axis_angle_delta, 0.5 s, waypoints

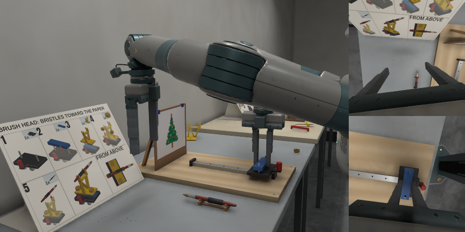R 365 -2 869, 0 0 -100, -98 21 0, 29. L 673 264 988, 0 0 -100, 0 -100 0, 128. Base. Camera 335 1059 1214, 30 -94 -18, -95 -30 -3

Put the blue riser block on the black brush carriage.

right position: 0.0 0.0 -1.0; rotation: 0.13 -0.96 0.26 0.1; gripper: 0.0
left position: 0.0 0.0 0.0; rotation: 0.68 -0.73 0.02 0.1
